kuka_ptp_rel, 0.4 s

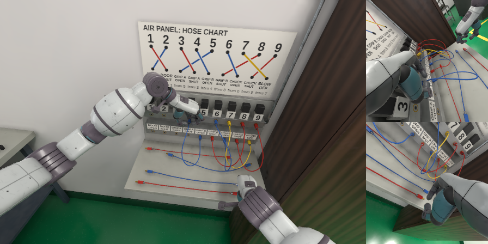R joints 67 50 -70 112 28 -65 48, 702 -177 50, 14 -13 -98, 96 27 10, 4, tips 24 41 133, 26 76 135, 8 54 93. L joints 65 30 -32 88 64 -75 -31, 824 139 214, 21 -2 -98, -49 86 -13, 5, tips 25 -41 133, 26 -76 136, 8 -55 86. Torso joints 537. Base. Camera 276 -102 708, 70 35 -63, 48 -88 4

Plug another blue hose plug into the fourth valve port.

R: GRIP(4.0)
L: PTP_REL {A1 -0.02, A2 0.00, A3 0.00, A4 0.05, A5 -0.01, A6 -0.01, A7 0.04}
L: GRIP(0.3)
L: SET_thumb({thumb_x -1.0, thumb_y -3.9, thumb_z 0.0})
L: SET_index({index_x 0.6, index_y 4.1, index_z 0.2})
L: SET_middle({middle_x 0.0, middle_y 0.3, middle_z 3.8})
